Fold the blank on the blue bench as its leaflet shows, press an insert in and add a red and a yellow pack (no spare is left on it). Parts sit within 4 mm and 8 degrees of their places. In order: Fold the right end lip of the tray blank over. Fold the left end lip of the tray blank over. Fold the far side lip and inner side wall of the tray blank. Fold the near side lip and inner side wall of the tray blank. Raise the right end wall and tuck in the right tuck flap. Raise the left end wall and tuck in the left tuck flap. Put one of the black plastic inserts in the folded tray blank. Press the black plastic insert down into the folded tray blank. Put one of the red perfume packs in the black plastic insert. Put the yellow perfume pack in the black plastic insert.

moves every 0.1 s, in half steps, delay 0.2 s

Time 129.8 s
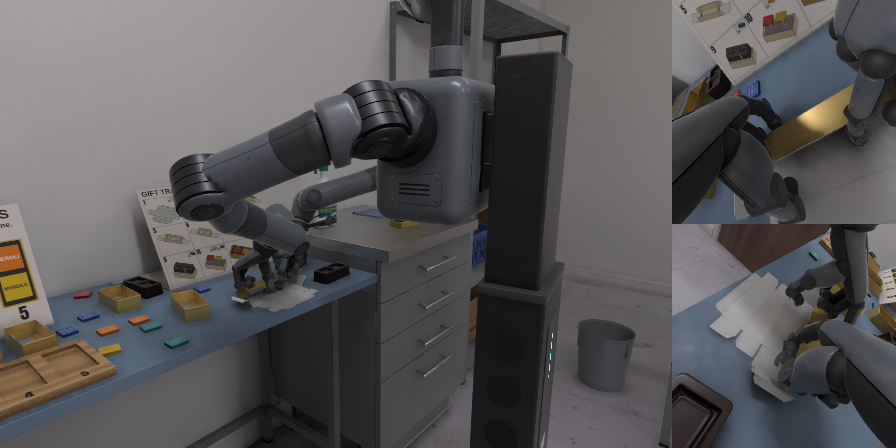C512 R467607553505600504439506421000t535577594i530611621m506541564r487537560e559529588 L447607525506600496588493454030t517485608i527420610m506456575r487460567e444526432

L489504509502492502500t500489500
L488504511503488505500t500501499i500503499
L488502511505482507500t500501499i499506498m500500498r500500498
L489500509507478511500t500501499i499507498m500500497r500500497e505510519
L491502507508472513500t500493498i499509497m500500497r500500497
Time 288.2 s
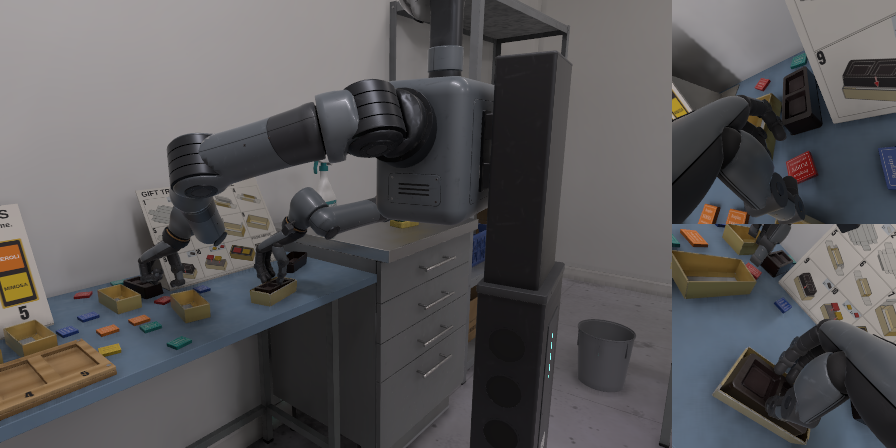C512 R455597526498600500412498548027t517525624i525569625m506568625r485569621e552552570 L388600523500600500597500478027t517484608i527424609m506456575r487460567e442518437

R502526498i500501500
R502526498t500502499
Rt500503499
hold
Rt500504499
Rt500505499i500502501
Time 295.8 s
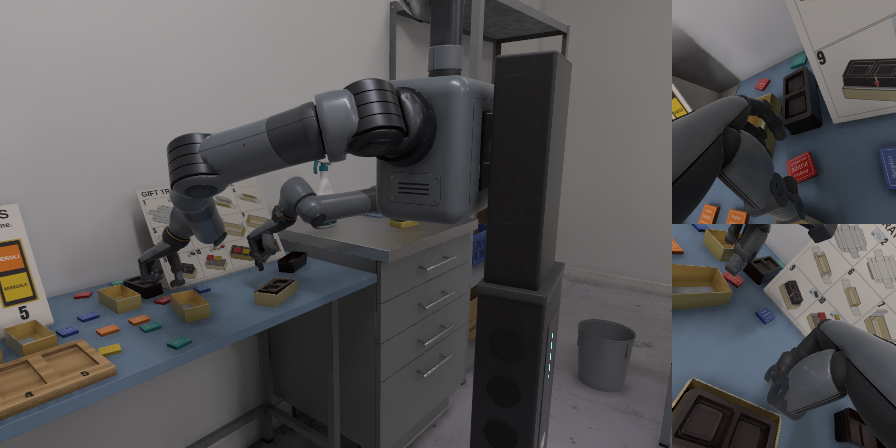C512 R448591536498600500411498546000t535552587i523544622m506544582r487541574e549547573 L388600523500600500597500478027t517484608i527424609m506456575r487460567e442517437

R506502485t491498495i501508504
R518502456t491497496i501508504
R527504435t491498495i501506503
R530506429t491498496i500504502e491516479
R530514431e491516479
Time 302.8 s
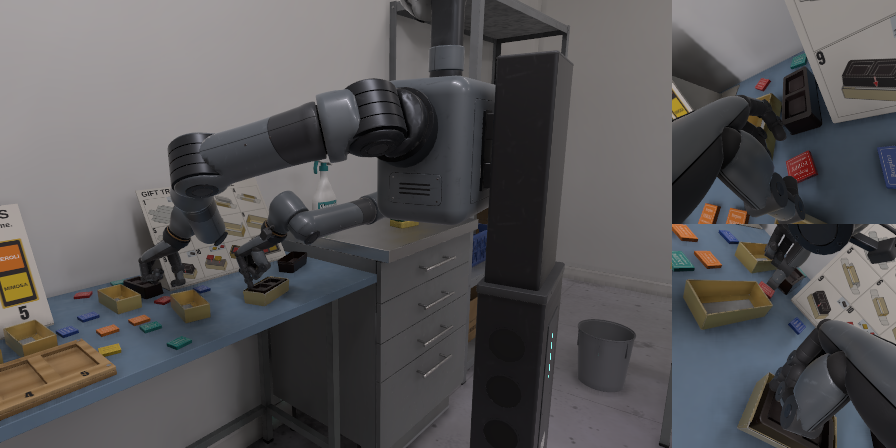C512 R443598519496600500411497546000t524543581i523546623m506544575r487540567e540551563 L388600523500600500597500478027t517484608i527424609m506456575r487460567e442518437

hold
hold
R506528501i500504502
R508522499i500505502
R508514501i500505502
R506508501
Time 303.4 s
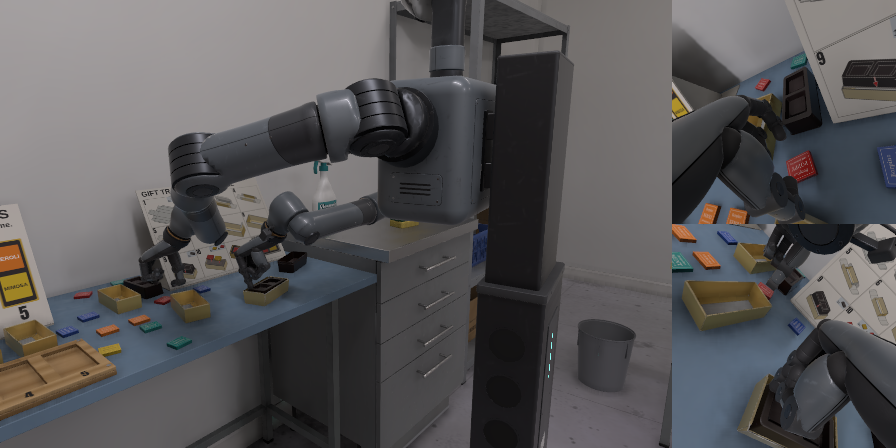C512 R443598519496600500412496547000t524543581i523544623m506544575r487540567e540552563 L388600523500600500597500478027t517484608i527424609m506456575r487460567e442518437

R504502501i500504501
R505492505
R517480527i500503501
R529470550i500503501e535484541
R540478564i500502501e550484549
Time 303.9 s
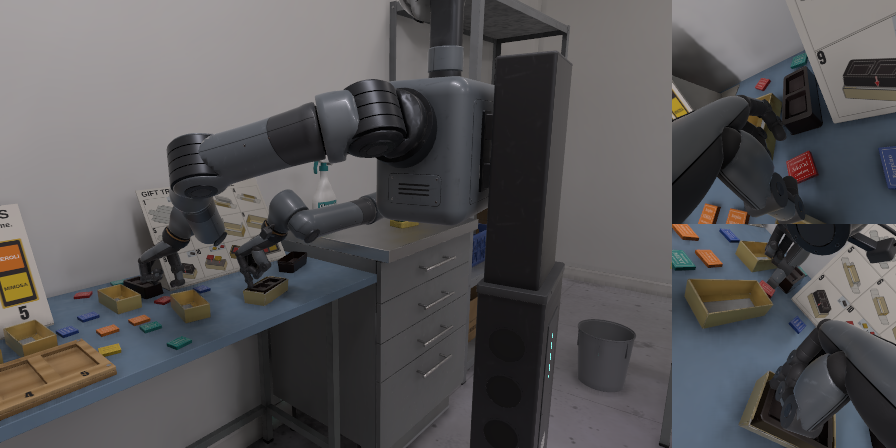C512 R444597519498600500411498546000t524544581i524548624m506544575r487540567e540551563 L388600523500600500597500478027t517484608i527424609m506456575r487460567e442518437

R545494569i500501500e560486547
R543512569i500499500e563490539
R536524561i500498499e556492530
R521526535i500497499e534498515
R507520511
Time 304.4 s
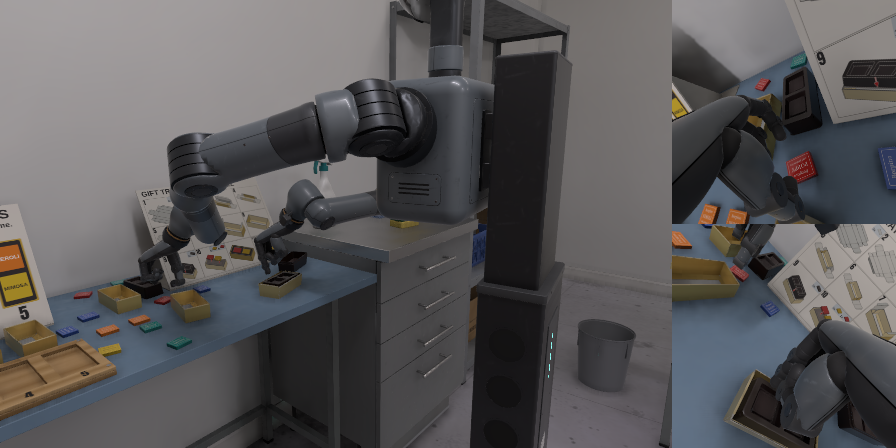C512 R454594535498600500411498546000t524544581i524550625m506544575r487540567e554548575 L388600523500600500597500478027t517484608i527424609m506456575r487460567e442517437

R500518500
R498514498i500499500
R500510500
Ri500498499
Ri500501500
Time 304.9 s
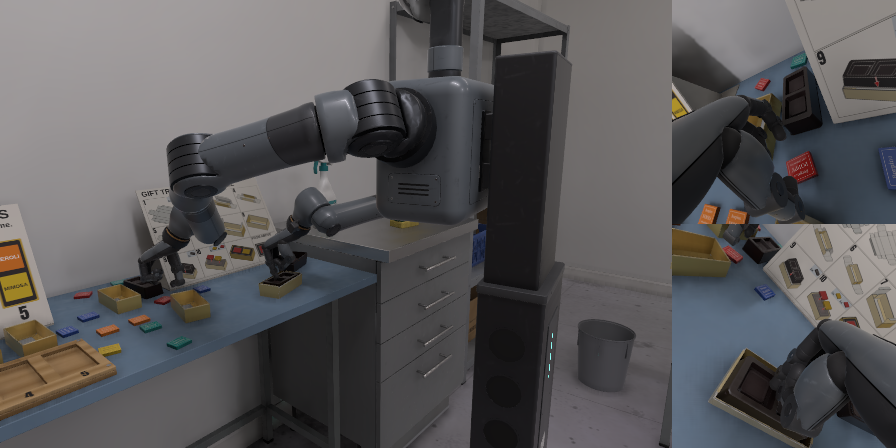C512 R457599540498600500411498546000t524544581i524547624m506544575r487540567e559548576 L388600523500600500597500478027t517484608i527424609m506456575r487460567e442517437

Ri500501500
R500500500i500502501
R500490498i500503502
R500478498i500502501
R500466500i500499500
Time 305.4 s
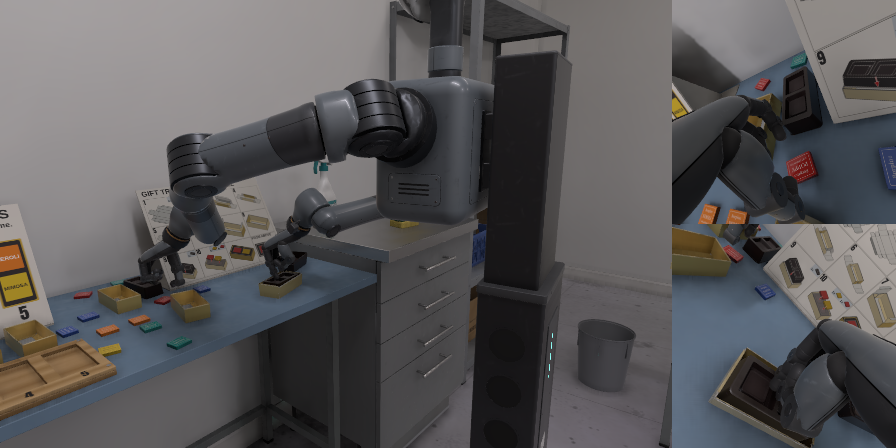C512 R457599540498600500411498546000t524544581i523546623m506544575r487540567e559549576 L388600523500600500597500478027t517484608i527424609m506456575r487460567e442517437

R500460502i500498499
R500472500
hold
Ri500499500
Ri500500501
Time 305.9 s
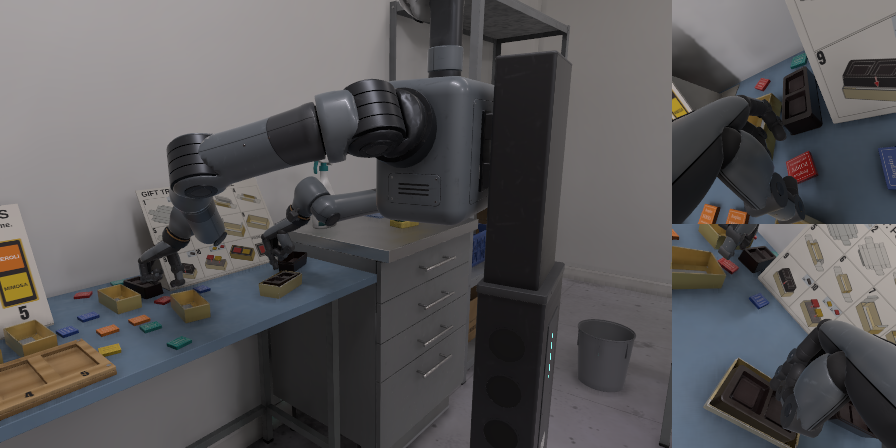C512 R457592540498600500411498546000t524544581i523547623m506544575r487540567e558547577 L388600523500600500597500478027t517484608i527424609m506456575r487460567e442517437

R501500504
R517502525
R532506549e547482525
R538516560e557478528
R535524553
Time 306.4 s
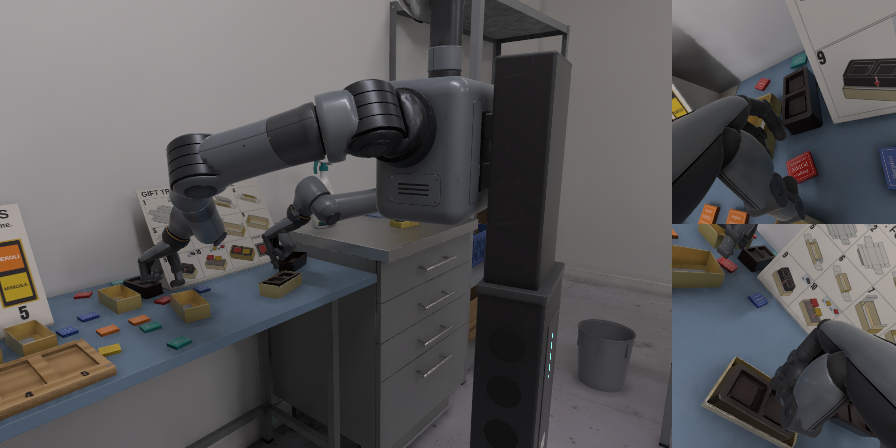C512 R458592542498600500411498546000t524544581i524548624m506544575r487540567e560546578 L388600523500600500597500478027t517484608i527424609m506456575r487460567e442517437

R522526531
R507518509
R500514500
R500512500
R500512500
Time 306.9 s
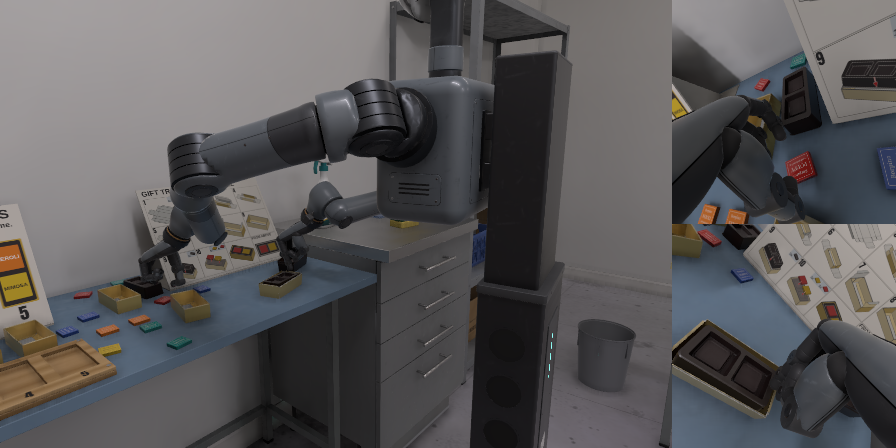C512 R465597552498600500411498546000t524544581i524548624m506544575r487540567e570543582 L388600523500600500597500478027t517484608i527424609m506456575r487460567e442517437

R500510500
hold
hold
R502500498
R502490498
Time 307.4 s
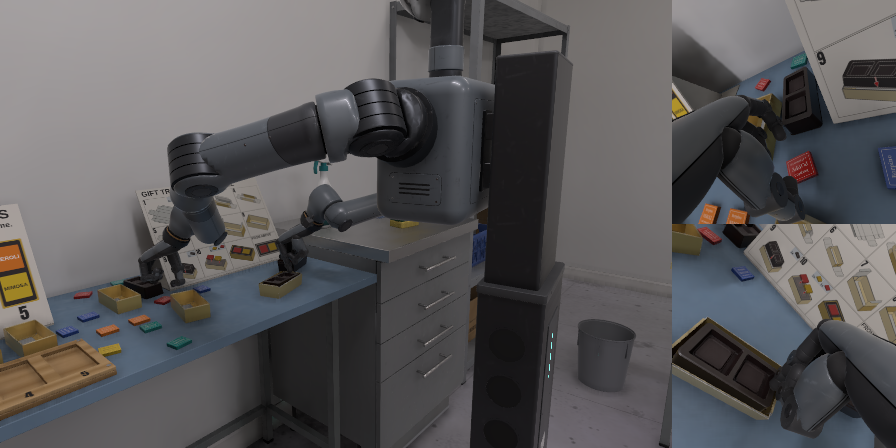C512 R465598552497600500411497546000t524544581i523547624m506544575r487540567e570544581 L388600523500600500597500478027t517484608i527424609m506456575r487460567e442517437

R500478498
R492472499
R457482490
R426494482
R441502486
